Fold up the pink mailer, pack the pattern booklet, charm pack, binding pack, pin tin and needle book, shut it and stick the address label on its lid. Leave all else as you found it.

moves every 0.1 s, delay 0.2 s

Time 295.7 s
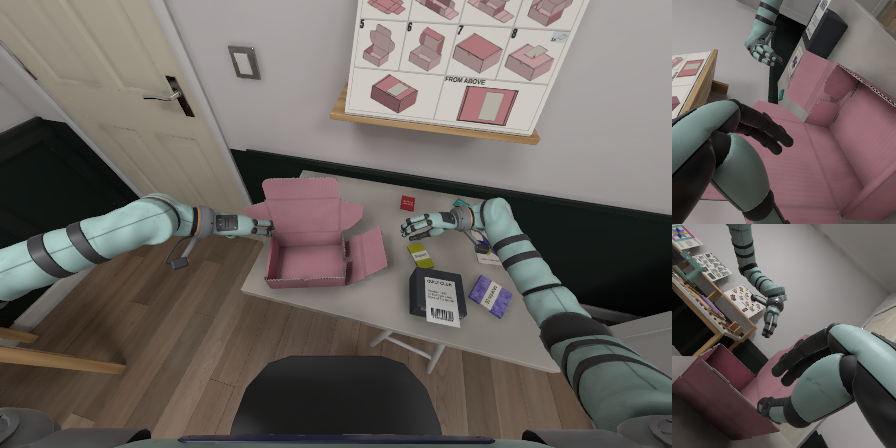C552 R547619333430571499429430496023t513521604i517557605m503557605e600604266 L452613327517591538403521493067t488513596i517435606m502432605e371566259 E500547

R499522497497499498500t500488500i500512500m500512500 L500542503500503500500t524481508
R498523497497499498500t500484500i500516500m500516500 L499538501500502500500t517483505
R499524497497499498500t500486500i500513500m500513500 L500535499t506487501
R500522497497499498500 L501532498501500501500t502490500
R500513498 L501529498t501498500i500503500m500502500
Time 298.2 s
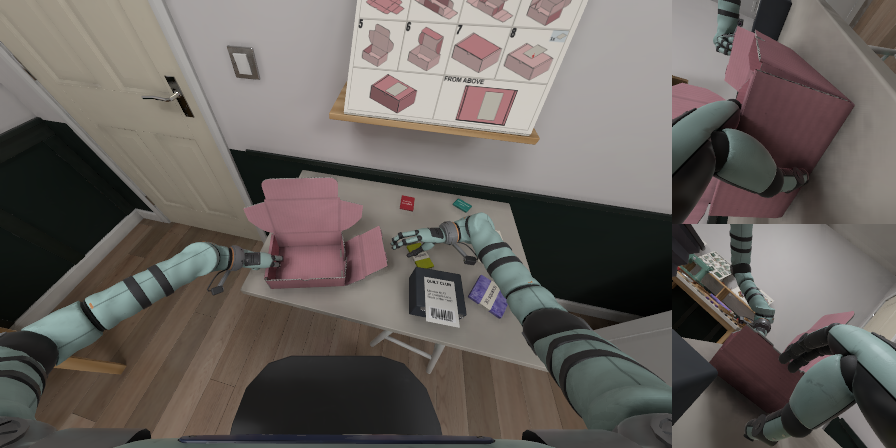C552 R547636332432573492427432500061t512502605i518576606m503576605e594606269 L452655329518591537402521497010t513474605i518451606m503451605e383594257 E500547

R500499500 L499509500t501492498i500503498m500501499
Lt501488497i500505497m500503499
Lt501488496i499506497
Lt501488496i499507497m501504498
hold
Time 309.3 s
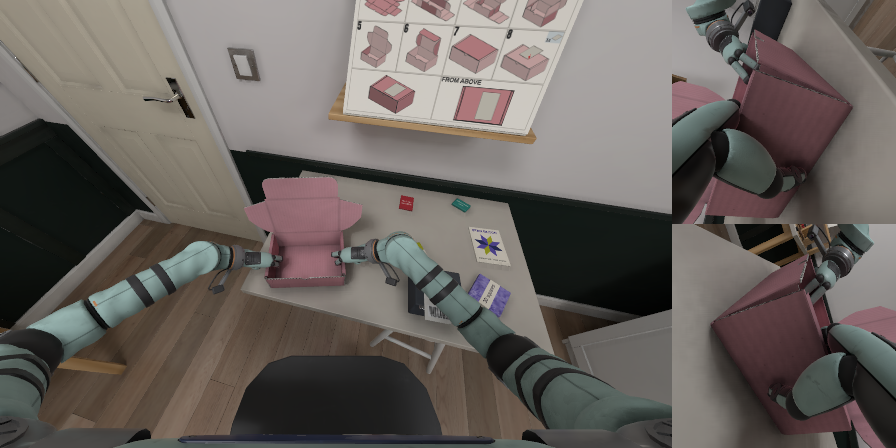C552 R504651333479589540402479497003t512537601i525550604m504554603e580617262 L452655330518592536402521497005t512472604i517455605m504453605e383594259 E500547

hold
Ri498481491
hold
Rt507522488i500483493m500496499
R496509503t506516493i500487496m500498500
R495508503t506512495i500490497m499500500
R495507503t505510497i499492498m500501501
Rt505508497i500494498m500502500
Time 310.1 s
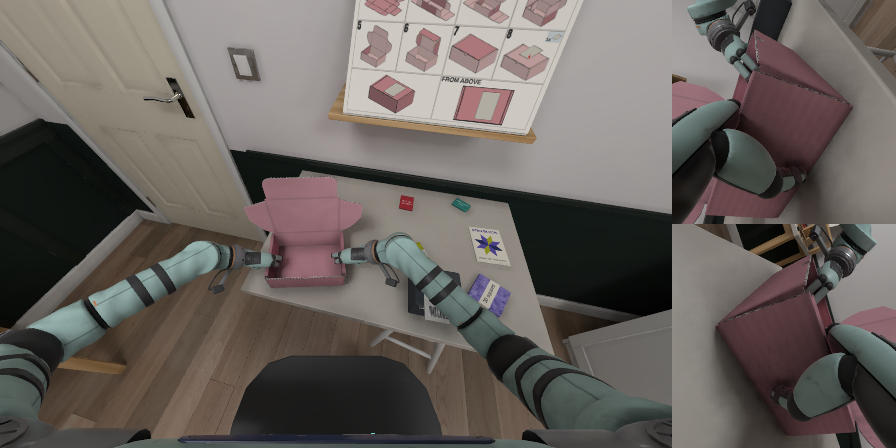C552 R504652332480590539402479497003t509537601i518552604m504554603e579617262 L452655330518592536402521497005t512472604i517455605m504453605e383594260 E500547

R496509502t504507498i500495498
R497510502t504507498i500496499m500502500
R497511502t504506499i500497500
R497511502i500498500
R498512502t503506498
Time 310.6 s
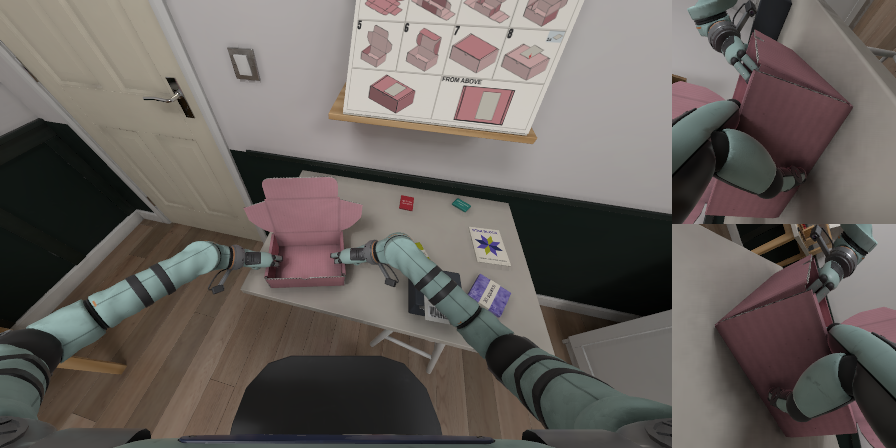C552 R504652332479590540402479496007t510534602i518551604m504556603e579617262 L452655330518592536402521497005t512472604i517455605m504453605e383594259 E500547

R498512502t503506498m500501501
hold
hold
R498509502t502503500i500499500
R498506502t500501500i500501500m500499499
R498502502t500499500m500500499
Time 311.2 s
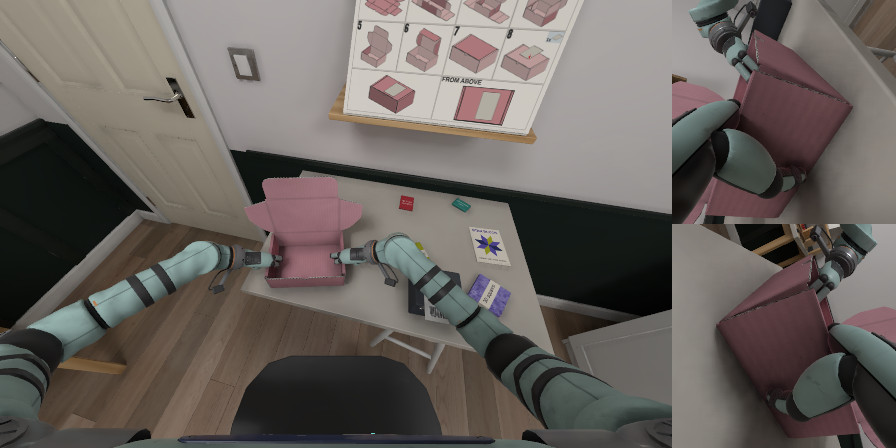C552 R504653332479590539402479496009t511532603i518550604m504558605e579617262 L452655330518592536402521497005t512472604i517455605m504453605e383594259 E500547

R499499502t500499500i500502500m500502500
R499495502t500498499i500503500m500503500
R499492501t500498499i500503500m500504500
R500491500t500498500m500501500
R500492499m500499500
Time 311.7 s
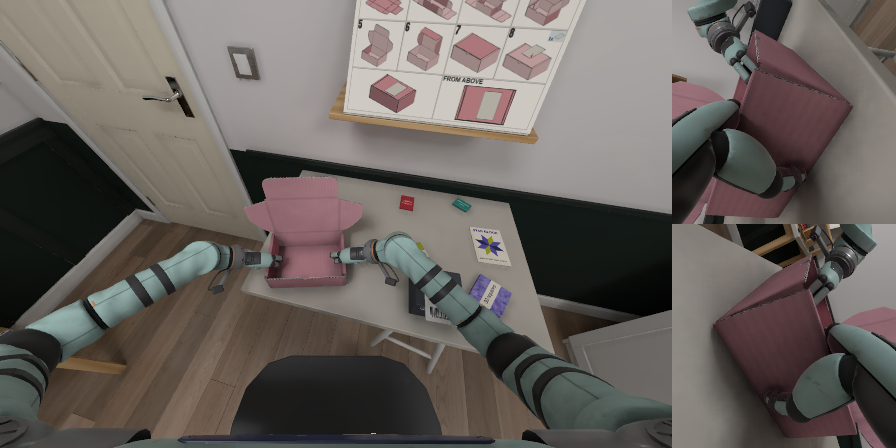C552 R504652332479590539402479496013t510530603i518553604m504559604e580617262 L452655329518592536402521497005t512472604i517454605m504453605e383594258 E500547

Rt501495501i500502500
Rt502494501i500503501m500498501
Rt502493501i500503501
hold
R500497500i500501500
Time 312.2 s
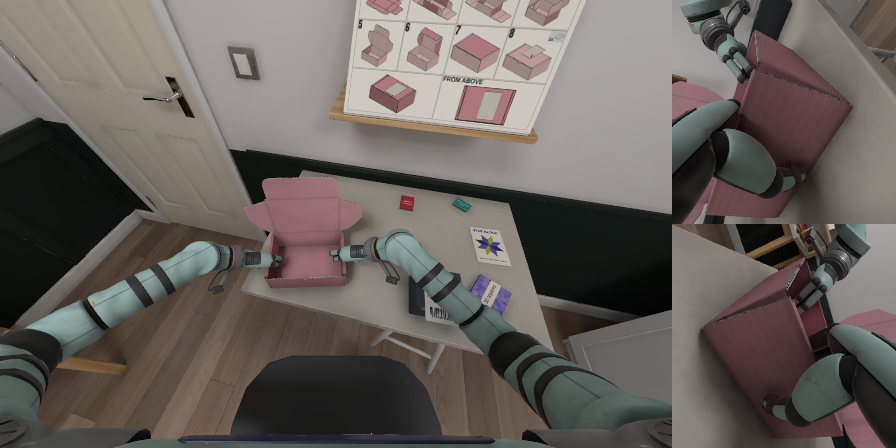C552 R504649332480590539402480496020t511525603i518556605m504559604e581616262 L452655329518592536402521497005t512472604i517454605m504453605e383594258 E500547

R500486500i500501500 L500506499
R500473500 L501504499
R502462498m500501500e508493508 L501502499502499500500
R506456496499501500500e511490509 L500500499
R515460497495504498500e516486511
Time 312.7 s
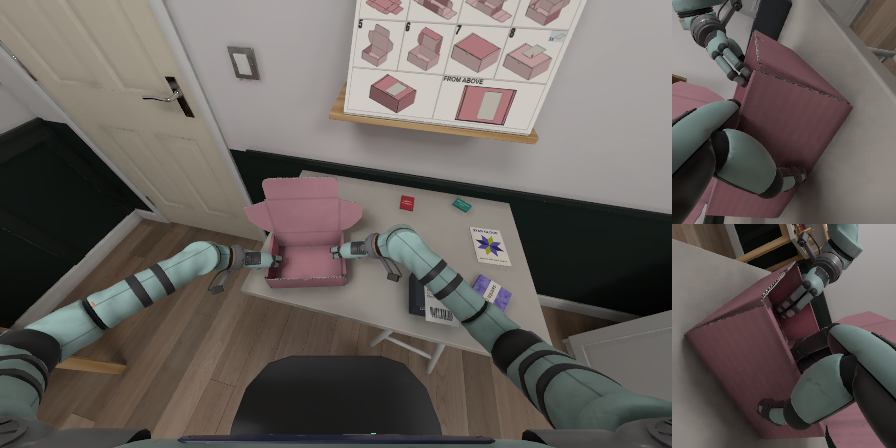C552 R504644332480590540402480496025t512521604i518558605m504558605e583615264 L452655329518592536402521497005t512472604i517455605m504453605e383594258 E500547

R523467499492508496500 L501500499
R528472501490511495500 L505500500501502500500
R531475502489512495500 L509500501501504500500
R534478503489512496500 L511500502501505500500
R537480503490512497500 L513500503501506501500
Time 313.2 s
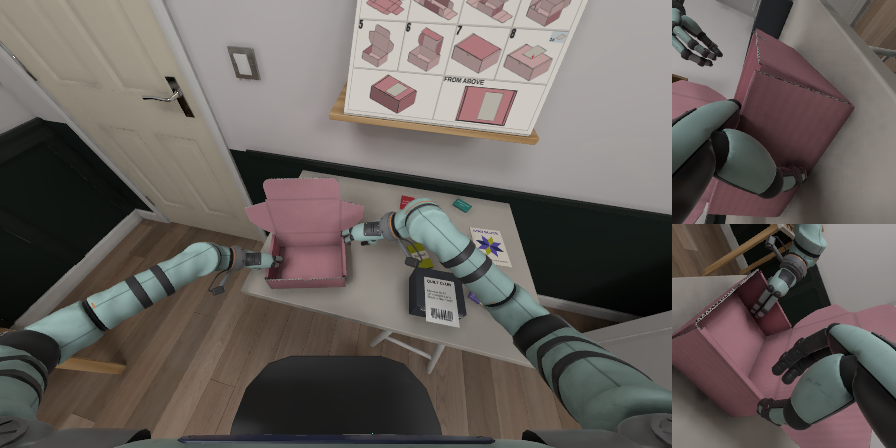C552 R514623331489594532402485509025t512521604i518558605m504559605e592607269 L453655329519591536402521497006t512472604i517455605m504453605e383594258 E500547

R541482503493512499500e525483496 L515500504501507501500
R544485503495512500500e525487489 L515500504501507500500
R546486503496513500500e525485486 L516500504501507500500
R546484503496513500500e525483486 L517500504501507500500
R546484504496513500500e523482487 L516500504501507500500
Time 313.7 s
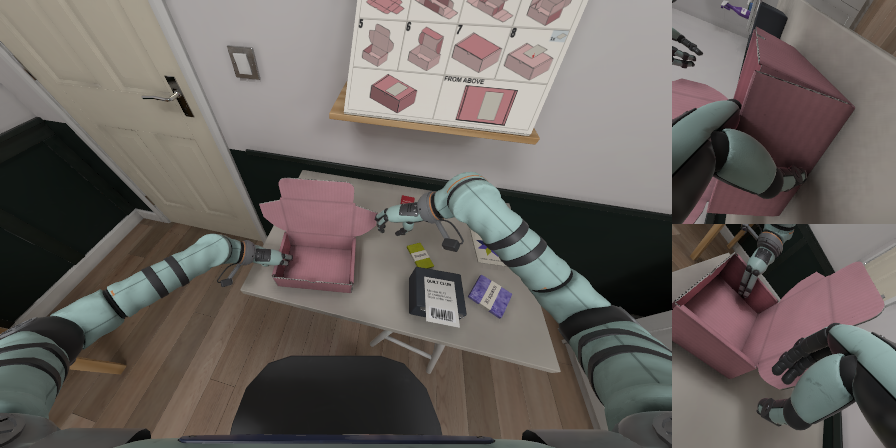C552 R536613332498598518406492534025t512521604i518558605m504559605e606596269 L460655331523591534403521509006t512472604i517455605m504453605e388596263 E500547

R546485505496513500500e521481487 L514499504501506500500
R546485505496513500500e519481487 L512499503501505500500
R546485504496513500500e517481487 L510499502501504500500
R546484503496514500500e516481488 L507499501501503500500
R542485503496513500500e513482491 L505499500
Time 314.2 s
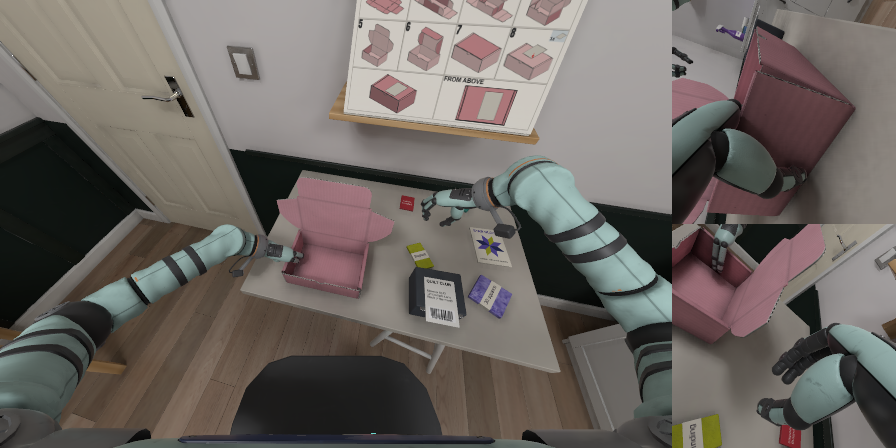C552 R562605335501599511418495557025t512521604i518558605m504559605e619586260 L468655333527591530405521521006t512472604i517455605m504453605e394597270 E500547

R524491501497507500500
R507496500
L499499500501500500500
hold
hold
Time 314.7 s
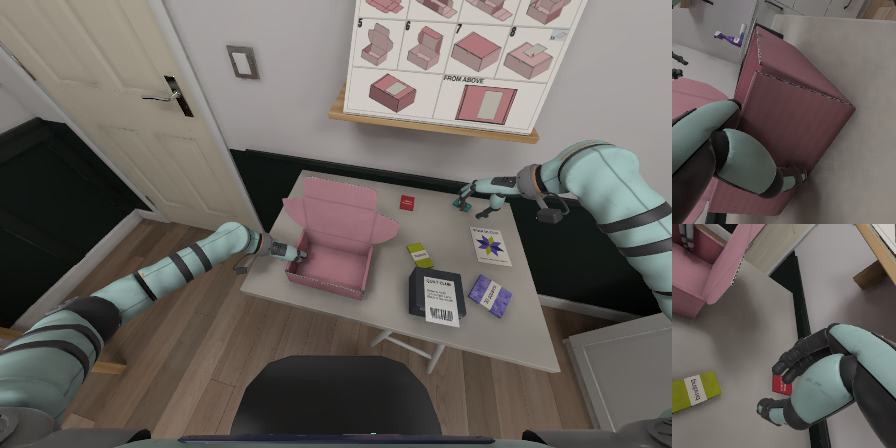C552 R579599336502600505429498570025t512521604i518558605m504559605e624579256 L470655333528591530405521524006t512472604i517455605m504453606e395598271 E500547

hold
hold
R499499498 L499500499
hold
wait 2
R520491502498506500500 L500499500t500494499i500503499m500502499
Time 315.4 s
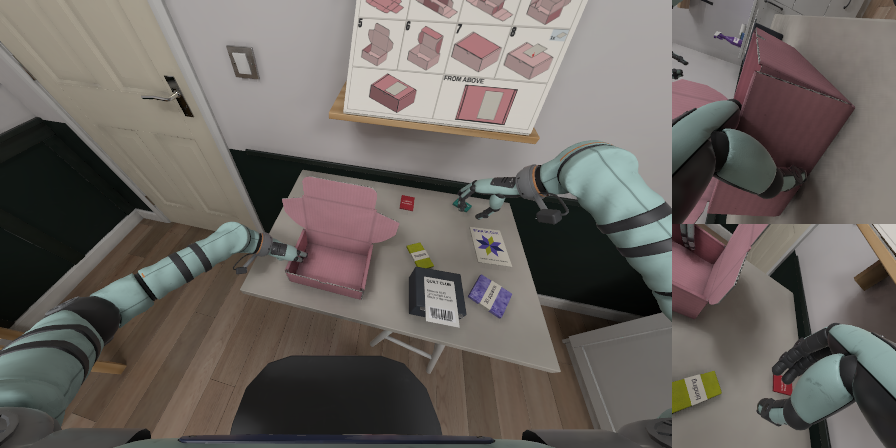C552 R578599336502600505429498570025t512521604i518558605m504559605e624579256 L470655333528591530405521524006t512472604i517455605m504453606e395598271 E500547

R537486504497511500500 L500497500t500501500i500501500m500501500
R527490502498508500500 L500494499i500499500m500499500
R509496499 L500490499t500501500i500498500m500498500
L499481499t500501500m500497500
L498471499t500502500i500497500m500497500
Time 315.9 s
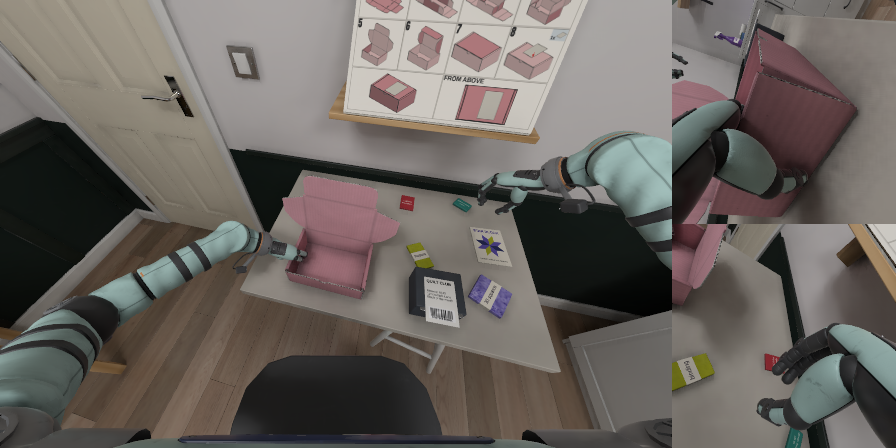C552 R589596338502600501437500577025t512521604i518558605m504559605e627574254 L470653333527591530405521524009t512474605i518453605m504452606e395597271 E500547

R499498499 L497463497t500508500i500490500m500491500
L498460495t500512500i500485500m500487500e485476504
L498463494499497500500t501509500
L497469494497492500500t501504500
L498477495495488500500m500498499
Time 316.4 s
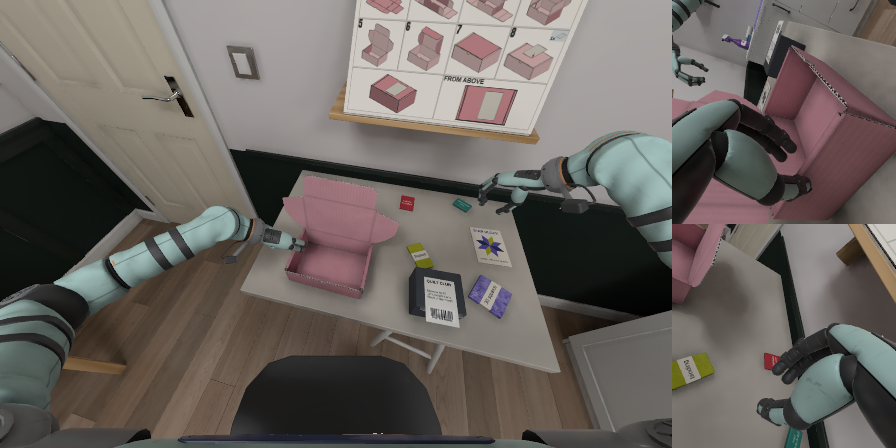C552 R589596338502600501437500577025t512521604i518558605m504559605e627574254 L469636332527591531405520523029t512483605i518441605m503440606e388588273 E500547

L499483495495486500500
L500485495495485499500
L500485495494485499500
L500485496494484500500
L500485496494484500500
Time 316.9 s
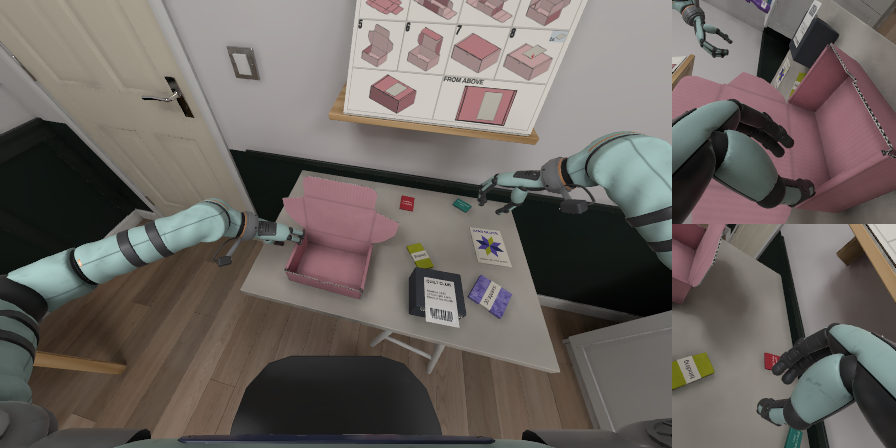C552 R589596338502600501437500577025t512521604i518558605m504559605e627574254 L469625330519594528402521497035t513485605i518437605m503437605e382579272 E500547

L500486495494484500500
L500486495494484500500
L499485496494485500500
L499485496494485500500
L499485495495484500500
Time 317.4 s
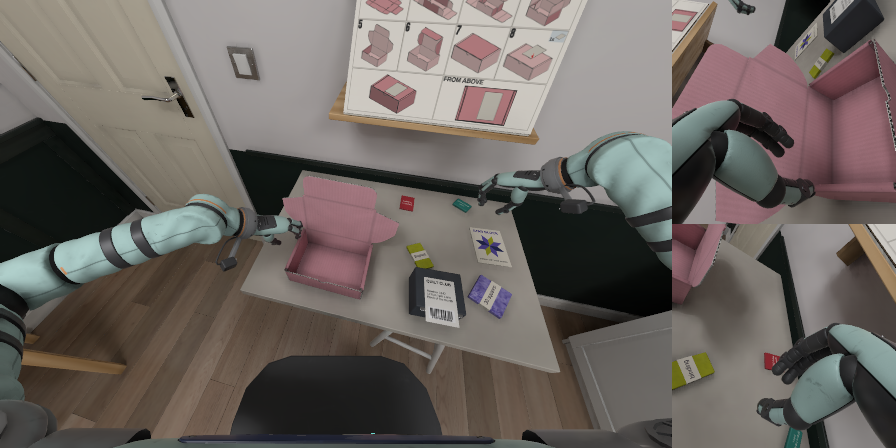C552 R589596338502600501437500577025t512521604i518558605m504559605e627574254 L468619328512597523407519468036t513485605i518437605m503437605e380575272 E500547

L499484496495484500500
L499484496494484501500
L500485496494484501500
L500485495495484500500
L499485495494484500500
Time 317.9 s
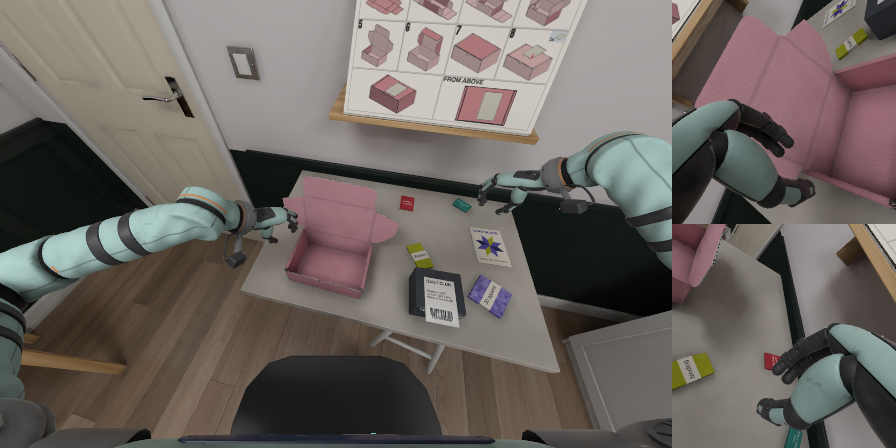C552 R589596338502600501437500577025t512521604i518558605m504559605e627574254 L468610325505599514423512437036t513485605i518437605m503437605e381572274 E500547

L499485496494484500500
L499485496494484500500
L499485495494485501500
L499486495495486501500
L499491497497491500500
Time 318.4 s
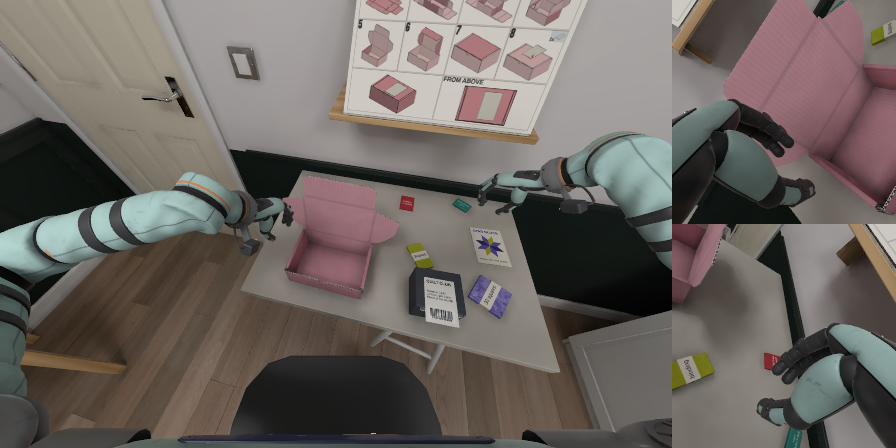C552 R589596338502600501437500577025t512521604i518558605m504559605e627574254 L467602323502600504446504416036t513485605i518437605m503437605e383567280 E500547

L499496498499497500500
hold
L499499499
R499499499 L499500500
R500505498e503499499 L499505500e500503502
R500513498e507498498 L499512500499500500500e499507504
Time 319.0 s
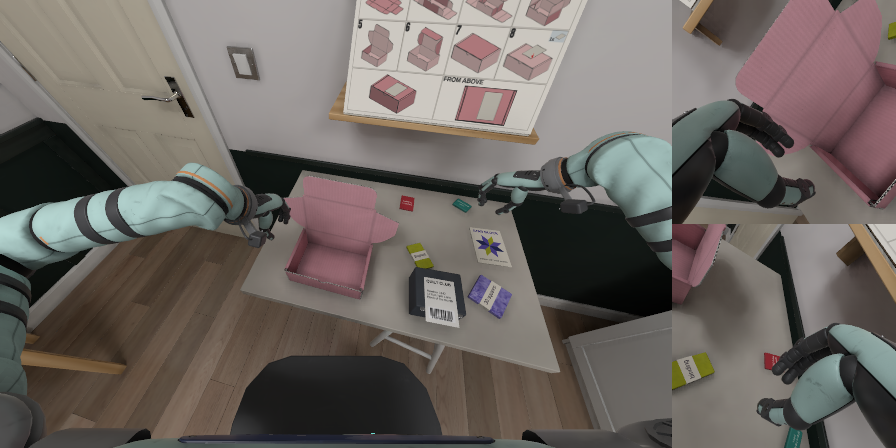C552 R589596338502600501437500577025t512521604i518558605m504559605e627574254 L467600322501600500456500410036t513485605i518437605m503437605e385564283 E500547

R499520499e508500499 L500519500e498513506
R499524500500500500500e507504500 L500524500e498518506
R500526500e505508500 L499526499e498520506
R500521499e504508501 L499521499e498518506
R499516498e504508501 L499517499e499517507
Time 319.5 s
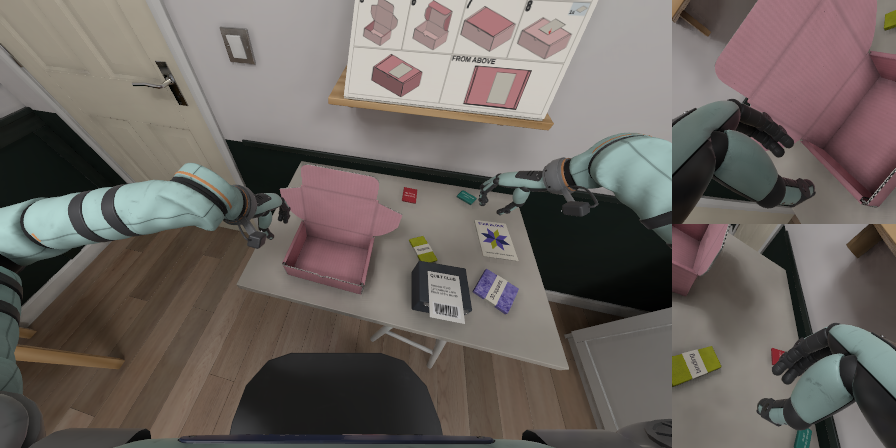C554 R589598334503600501437501577025t512521604i518558605m504559605e630566249 L467601319501600499456499410036t513485605i518437605m503437605e384561282 E500547

R499517498e503509502 L500517498e499518507
R500518498e503509502 L500518498e499517507
R500515499e503506502 L499515499e498515507
R499513499e503504502 L499513499e498514508
R499507498e502500501 L499508499e499510509
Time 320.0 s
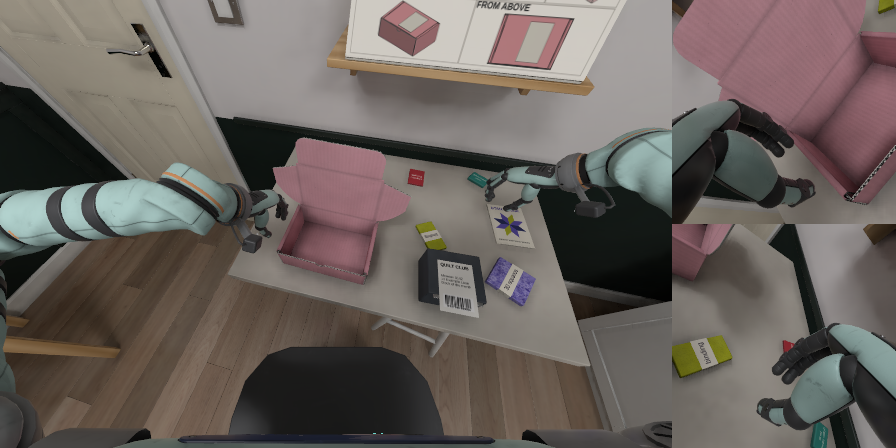C557 R589596327502600501437501577025t512521604i518558605m504559605e632557242 L467599312501600499456500410036t513485605i518437605m503437605e383558278 E500547

R500499498e501496500 L499501498501500500500e499502505
Re500497501
hold
L500500498
hold
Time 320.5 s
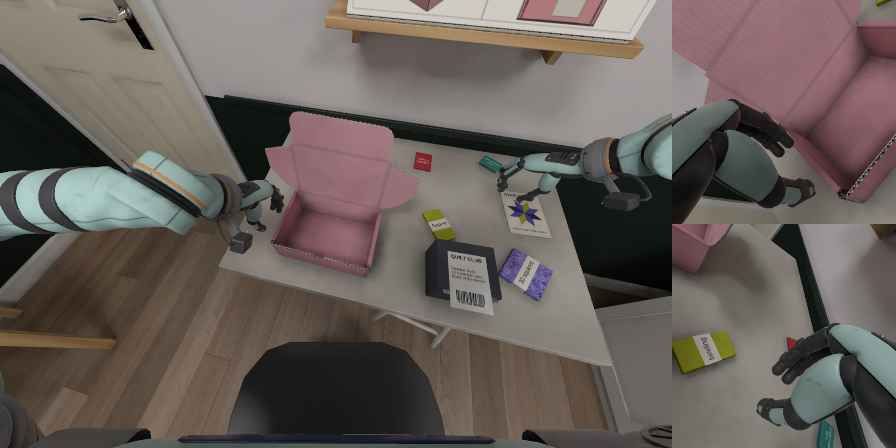C560 R589590322502600501437501577025t512521604i518558605m504559605e633546236 L467593306501600500456500410036t513485605i518437605m503437605e382551276 E500547

B500500499
B500499492
R499499498 B501497480
B501496467
B501495455
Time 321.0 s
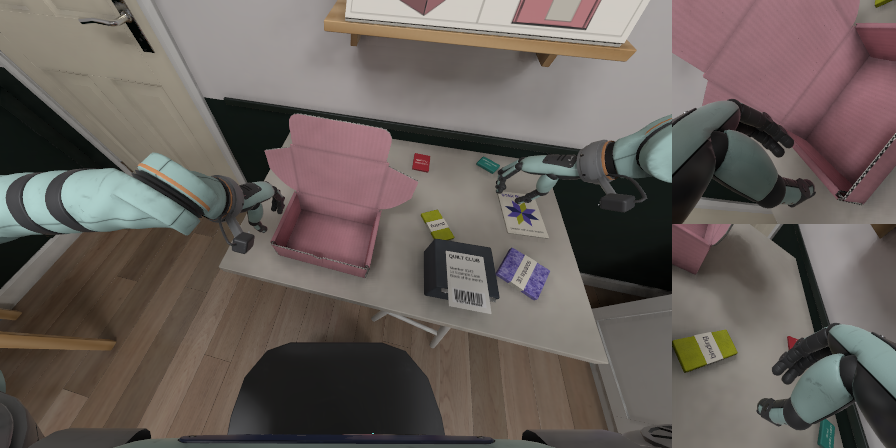C559 R590591322502600501437501577025t512521604i518558605m504559605e634547237 L467594307501600500456500410036t513485605i518437605m503437605e383552276 E500547

B502494444
B502493436
B502492431
B502492428
B502492428
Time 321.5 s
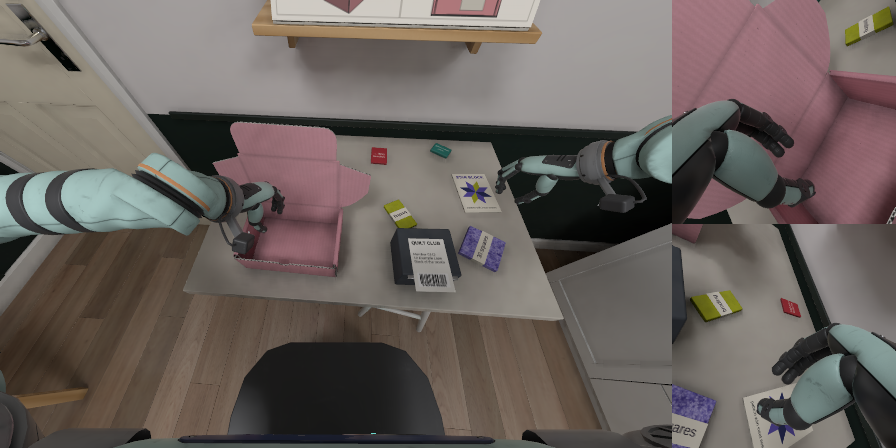C559 R589591322502600501437501577025t512521604i518558605m504559605e633547237 L467594307501600500456500410036t513485605i518437605m503437605e383552276 E500547

B501492430
B501492435
B502493444
B502495454
B501496465
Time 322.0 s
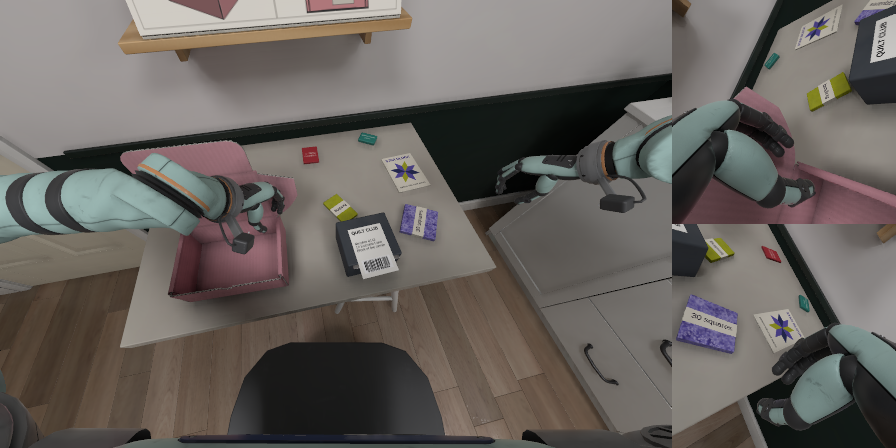C559 R589591322502600501437501577025t512521604i518558605m504559605e633547237 L467594307501600500456500410036t513485605i518437605m503437605e382552276 E500547

B500497477
hold
hold
hold
hold
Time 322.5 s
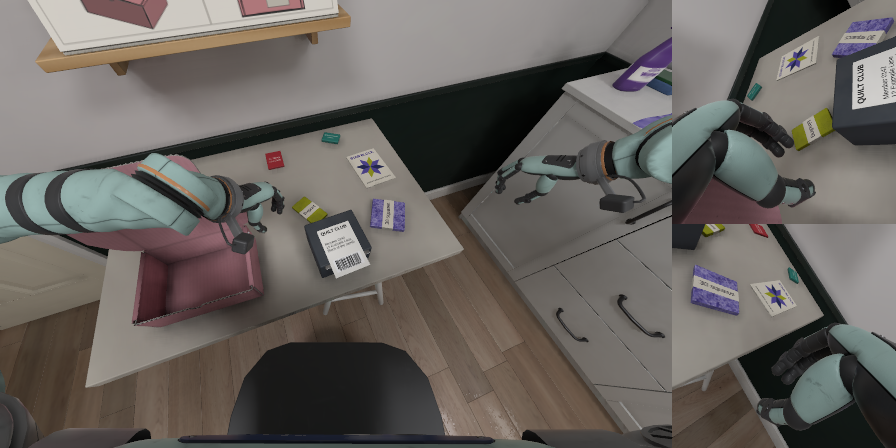C559 R589591322502600501437501577025t512521604i518558605m504559605e633547237 L467594307501600500456500410036t513485605i518437605m503437605e382552276 E500547

hold
hold
hold
hold
hold
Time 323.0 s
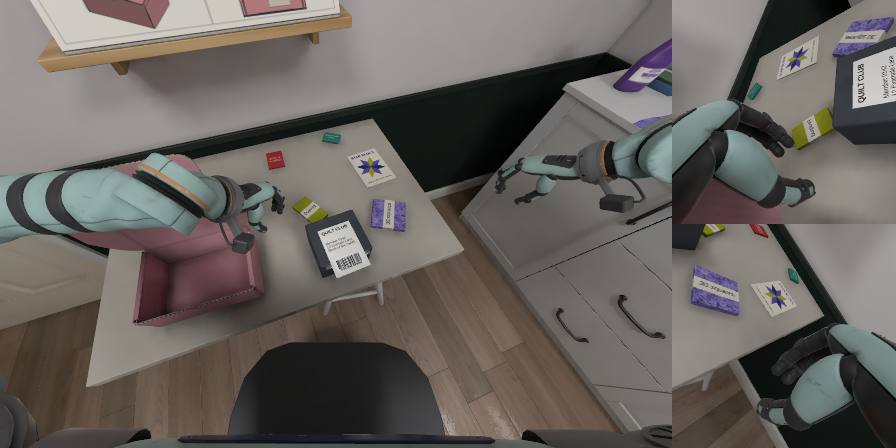C559 R589591322502600501437501577025t512521604i518558605m504559605e633547237 L467594307501600500456500410036t513485605i518437605m503437605e382552276 E500547

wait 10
Lt500505501i500493500m500497501
Lt500521500i500477497m500484500
Lt499534494i500463490m500468494
Lt499536487i500464486m500462488
Lt499527485i500475487m500469486
Lt500516488
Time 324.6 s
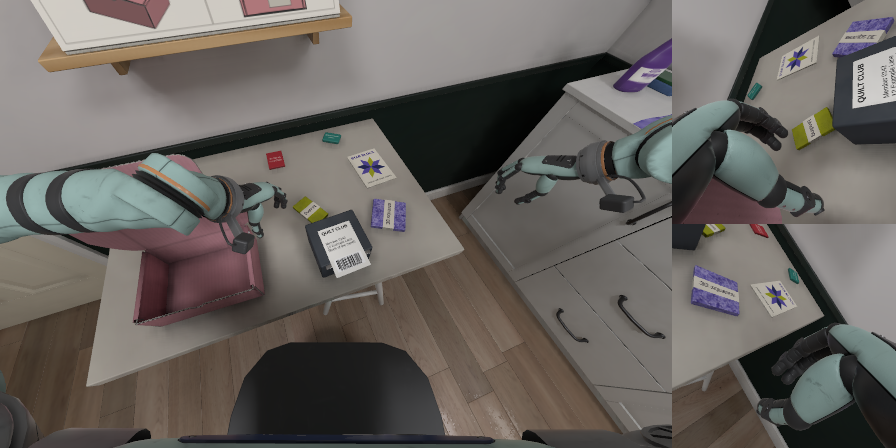C559 R589591322502600501437501577025t512521604i518558605m504559605e633547237 L467594307501600500456500410073t513503605i518415603m503421605e382552277 E500547

Lm500492495
Lt501503497
L503499500t501498502i500503503m500502503
L518501505500498500500t500496504i500505504m500505504
L535503510500495500500i500506504m500506504
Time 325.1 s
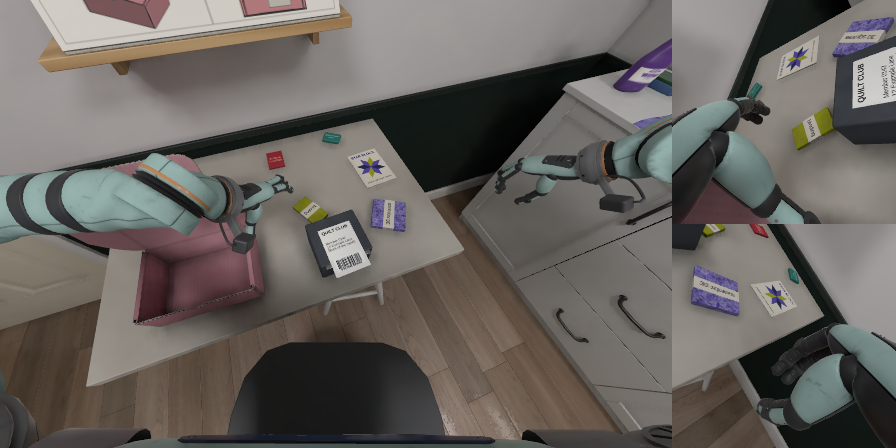C559 R589591322502600501437501577025t512521604i518558605m504559605e633547237 L467594307501600500456500410081t512531589i518390590m503390591e382552277 E500547

L544503514500494500500t500497502i500506504m500506504
L546503516501494500500t500497502i500505504m500505504
L544503515501494499500
L543503514501495499500t500498502
L542503514501495499500t500497502
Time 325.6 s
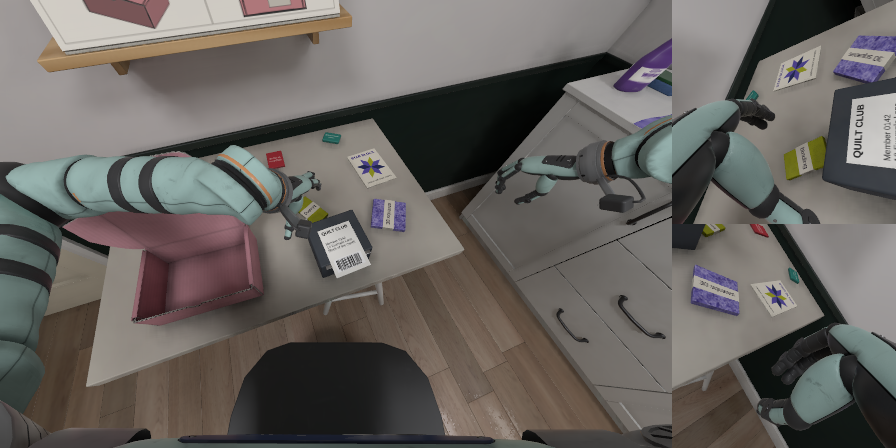C559 R589591322502600501437501577025t512521604i518558605m504559605e633547237 L483596312500600499462499407081t513527593i518397595m503396596e402557292 E500547

L542503514501494499500t500498501i500502500m500501500
L544503514501494500500t500493503i500506502m500504501
L545503514501495500500t500499501i500499500m500500499
L545503513501495499500i500497499m500499500
L542504513501495498500t500502499
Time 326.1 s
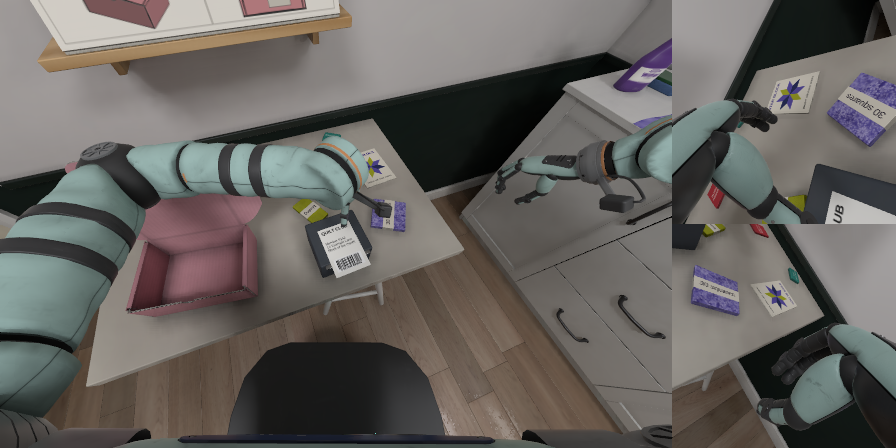C559 R589591322502600501437501577025t512521604i518558605m504559605e633547237 L510599322500600500474500404081t513522597i518402598m503400599e429558302 E500547

L532514511501496498500m500499500
L521524509501497499500
L517529508501498499500
L515528507501499499500
L509516504501499499500
